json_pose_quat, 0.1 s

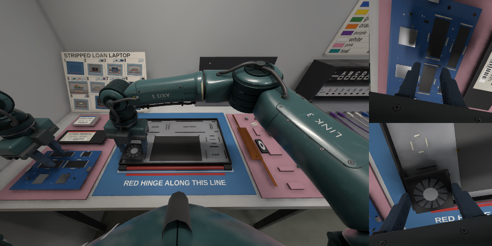R 385 163 50, 0 9 -100, -3 -100 -9, 67. L 354 403 59, 0 0 -100, 100 -3 0, 33. Base. Head -2 41. Camera 114 -4 402, 75 -3 -66, -4 -100 0
{"right": {"position": [0.385, 0.163, 0.050], "rotation": [0.044, -0.999, 0.017, 0.002], "gripper": 0.067}, "left": {"position": [0.354, 0.403, 0.059], "rotation": [0.000, 0.719, 0.695, 0.001], "gripper": 0.033}, "base": [0.000, 0.000, 0.000], "head": [-0.041, 0.719]}

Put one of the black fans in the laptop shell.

{"right": {"position": [0.387, 0.163, 0.048], "rotation": [0.045, -0.999, 0.017, 0.000], "gripper": 0.057}}
